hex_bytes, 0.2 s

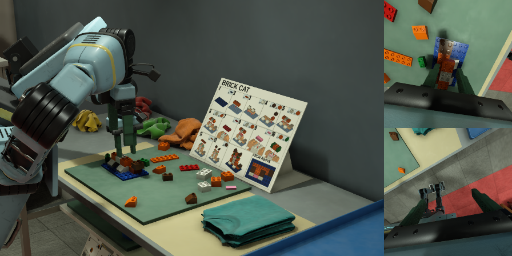R -173 473 1409, 0 100 0, 38 0 -92, 110. L -226 727 1970, 0 100 0, -84 0 -55, 41. Base. Camera 1613, 0 31 95, 100 1 0

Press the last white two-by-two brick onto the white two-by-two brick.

800800800800800800000800800800800800800A16800800800
